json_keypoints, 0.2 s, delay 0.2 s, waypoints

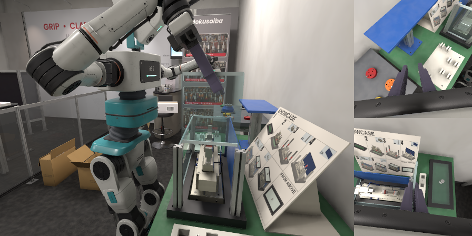R 505 -365 1181, 51 7 -86, 13 -99 0, 3. L 432 388 1075, 46 -34 -82, -60 -80 0, 29. Base. Camera 568 -836 1223, -32 91 -25, 94 33 0
{"right": {"points": [443.4, -373.0, 1283.4, 503.4, -353.0, 1180.7, 506.5, -376.3, 1180.7]}, "left": {"points": [376.7, 428.7, 1173.6, 417.2, 367.8, 1075.3, 446.8, 407.5, 1075.4]}, "base": [0.0, 0.0, 0.000]}

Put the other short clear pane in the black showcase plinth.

{"right": {"points": [442.5, -372.0, 1277.3, 502.5, -353.9, 1174.4, 505.2, -373.8, 1174.4]}, "left": {"points": [376.5, 428.6, 1173.7, 417.1, 367.7, 1075.4, 446.7, 407.4, 1075.5]}, "base": [-0.3, 0.0, 0.000]}
